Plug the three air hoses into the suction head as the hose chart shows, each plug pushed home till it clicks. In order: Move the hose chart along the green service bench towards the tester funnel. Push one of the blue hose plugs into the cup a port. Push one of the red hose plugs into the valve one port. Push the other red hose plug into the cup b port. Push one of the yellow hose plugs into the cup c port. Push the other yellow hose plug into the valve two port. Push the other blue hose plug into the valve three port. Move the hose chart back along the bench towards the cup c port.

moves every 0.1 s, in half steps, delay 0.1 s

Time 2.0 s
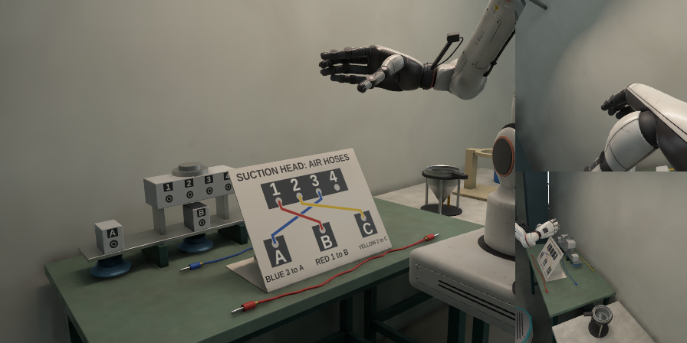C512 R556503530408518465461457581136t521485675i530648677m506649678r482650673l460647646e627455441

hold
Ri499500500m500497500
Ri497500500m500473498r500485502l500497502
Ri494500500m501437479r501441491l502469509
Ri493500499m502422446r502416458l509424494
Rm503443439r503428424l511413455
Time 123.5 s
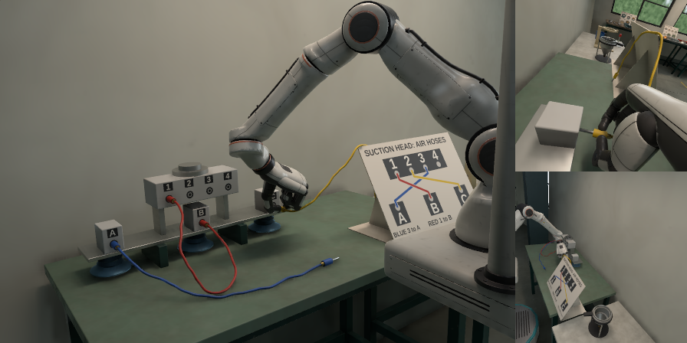C512 R517603572490594533595499531000t521552655i526579657m509564589r485561579l469559572e564482493

R506498494502498501500
R506494489511492508500
R503492490520486513500
R500492496515490510500
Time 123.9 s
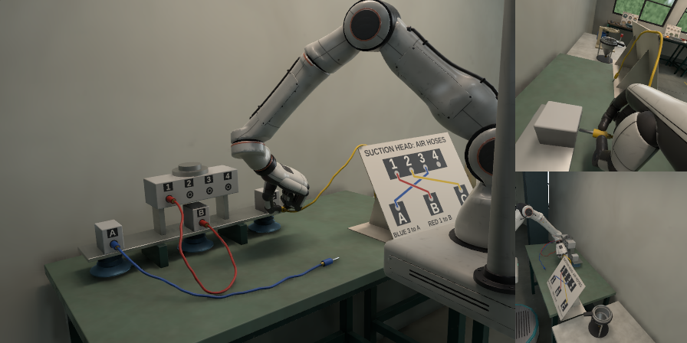C512 R517603571487592536594501534000t521551655i526579657m509564589r485561579l469559572e565479492

R498496504
R496498507
R499500506
hold
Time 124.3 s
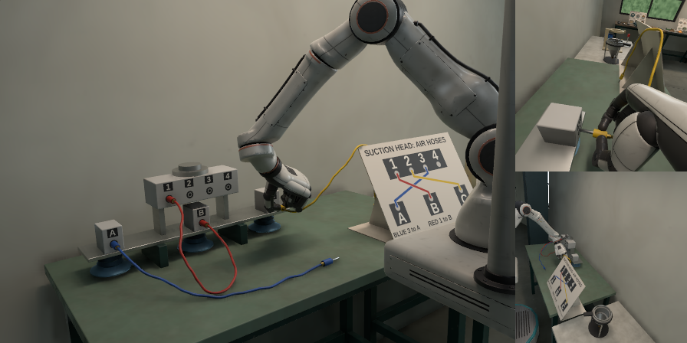C512 R517602571481589541592502538000t521551655i526579657m509564589r485561579l469559572e566477490

hold
hold
hold
hold
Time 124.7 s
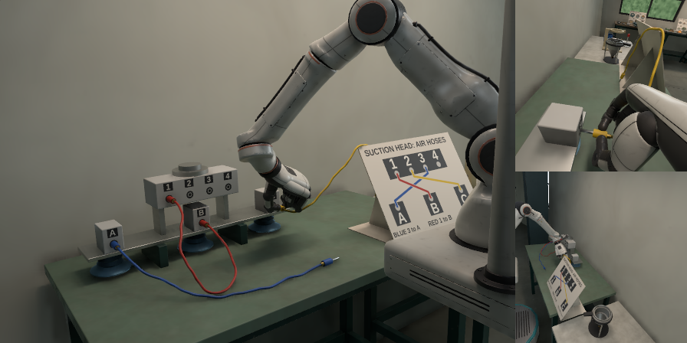C512 R516602572481589540592502538000t521552655i526580657m509564589r485561579l469559572e566478490

R499496502
R498496504
R496496507
R496496507
R495496509
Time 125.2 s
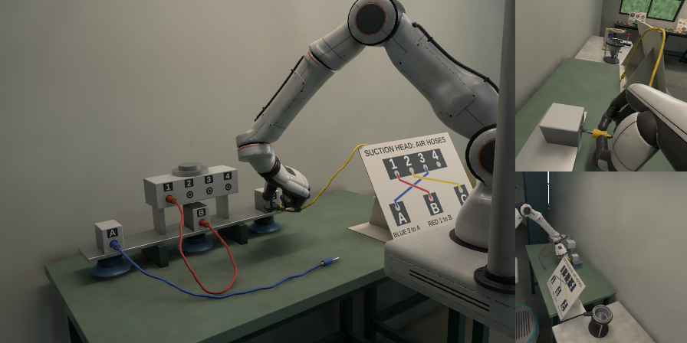C512 R516602572481590540592502538000t521552655i526580657m509564589r485561579l469559572e566478490

R495496509
R493496510
R492496511
R491496513
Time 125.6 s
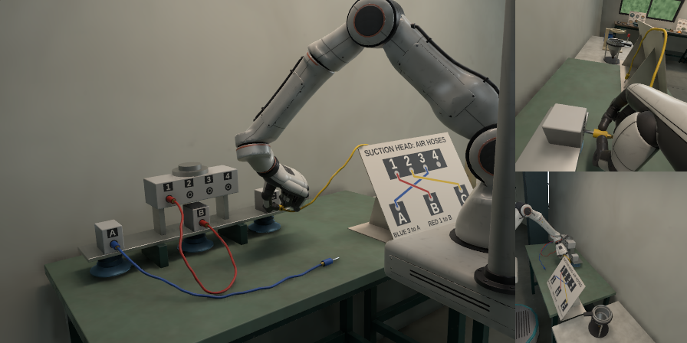C512 R515602573481590540593502538000t520552655i526580657m509564589r485561579l469559572e565479491

R489496517
R489496517
hold
hold
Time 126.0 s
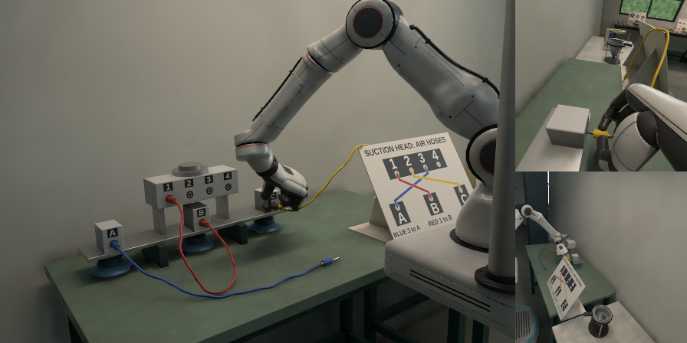C512 R515602575481589541593502538000t519552655i526580658m509564589r485561579l469559572e565480492

hold
hold
hold
hold
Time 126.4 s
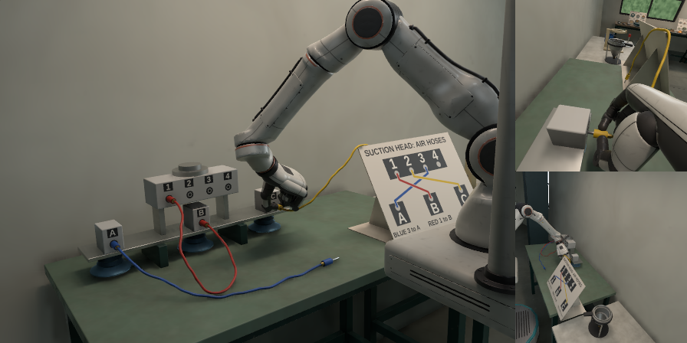C512 R515602575481589541592502538000t519552655i526580658m509564589r485561579l469559572e565480492

R494496508
R493496510
R489496517
R485496524
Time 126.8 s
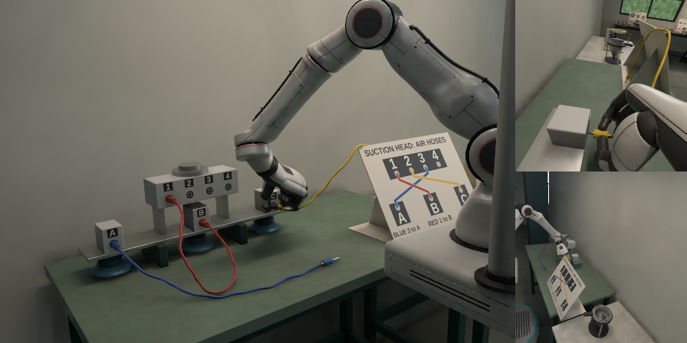C512 R515602575481589541592502538000t519552655i526580658m509564589r485561579l469559572e565480492

R480496528
R479496530
R484496521
hold
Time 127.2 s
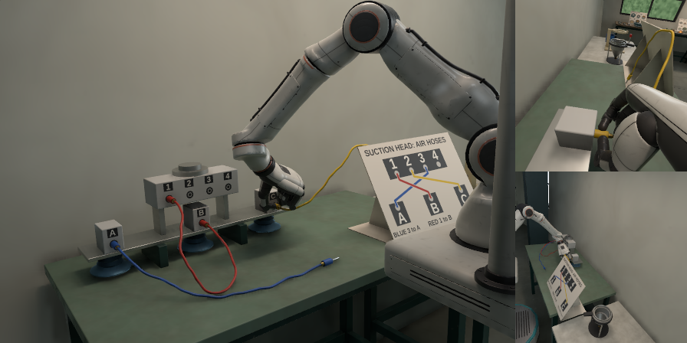C512 R513602578481590541593502538000t518552654i526580658m509564589r485561579l469559572e564482494

R492494511
R493494510
R493494508
hold
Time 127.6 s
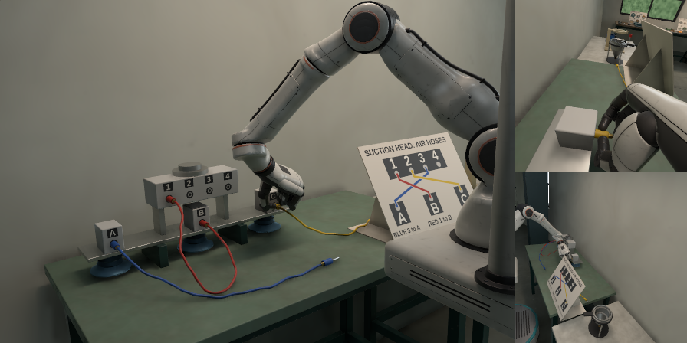C512 R513602578481589541593502538000t518552655i526580658m509564589r485561579l469559572e564482493

hold
Rt505514494i502486493
R494494508t500499500i500499500l500500501
R494494506i500501500l500500501
R495496504t501498500i501501500l501500500
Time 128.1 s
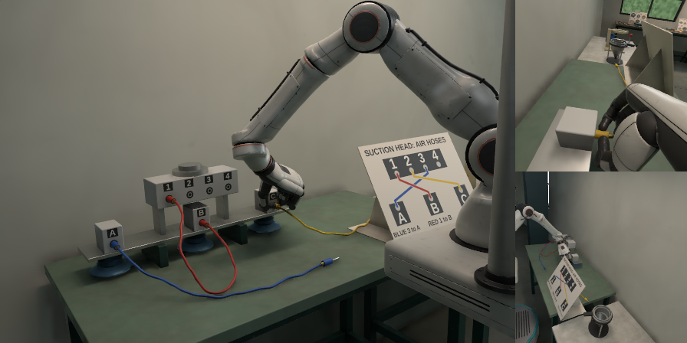C512 R512602579481589541592502538000t517552655i526581658m509564589r485561579l468559573e564481493

R501500498t500497500i500501499l501500500
Rt500497500i500502500
R504498497t503492500i499509499m500499506r501497504l501498503
R505498496t504491500i498513498m500499508r500498504l501497505
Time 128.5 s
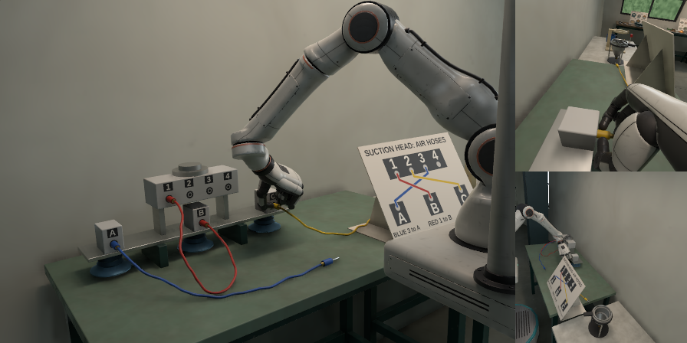C512 R512602579481589541592502538004t517549655i526584658m509564589r485561579l468559572e564481494

R506496494t505493500i498510498m500499508r500497509l501497508
R507492492t504497500i499503499m499500509r500500506
R511484488i500498500m499500508r500499504
R515480481m500500507r500500503l501500502
